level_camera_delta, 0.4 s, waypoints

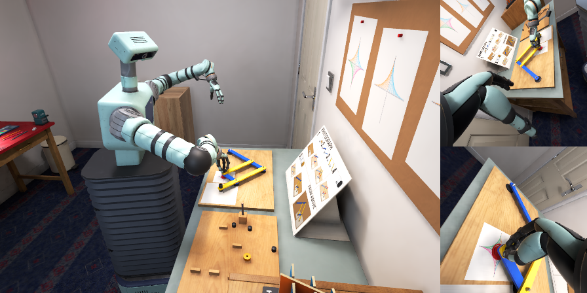R -16 678 1047, 10 99 -9, 58 2 82, 7, tips 13 29 104, 18 48 105, 3 50 105. L -45 461 1476, 0 100 0, -57 0 82, 81, tips 13 10 103, 18 -89 104, 3 -90 105. Base. Camera 734, -2 46 89, 100 5 0

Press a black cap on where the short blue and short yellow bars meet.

R500500500500500500502t500498500i500501500m500501500 L500500500 B500500500
